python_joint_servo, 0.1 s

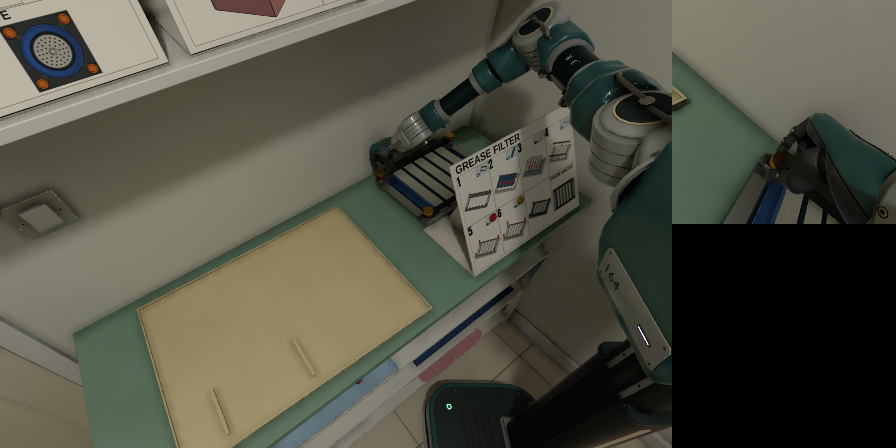R joints 70 93 -116 88 -146 26 -90, 363 -622 907, 0 0 -100, 70 -72 0, 10, tips 12 29 125, 19 63 126, 7 45 69, -10 42 63, -21 40 56. Torso joints 842. Base. Camera 416 225 1649, 8 -65 -76, -100 -4 -7
arm.servo_j([1.229, 1.620, -2.030, 1.531, -2.549, 0.457, -1.575])
arm.gripper.move(0.010)
arm.move_thumb(0.012, 0.029, 0.125)
arm.move_index(0.019, 0.063, 0.126)
arm.move_middle(0.007, 0.045, 0.069)
arm.move_ring(-0.010, 0.042, 0.063)
arm.move_little(-0.021, 0.040, 0.056)
torso.move(0.842)
base.move(0.000, 0.000, 0.000)

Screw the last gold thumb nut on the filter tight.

arm.servo_j([1.230, 1.620, -2.029, 1.533, -2.547, 0.459, -1.577])
arm.gripper.move(0.000)
arm.move_thumb(0.019, 0.041, 0.122)
arm.move_index(0.018, 0.052, 0.123)
arm.move_middle(0.007, 0.045, 0.068)
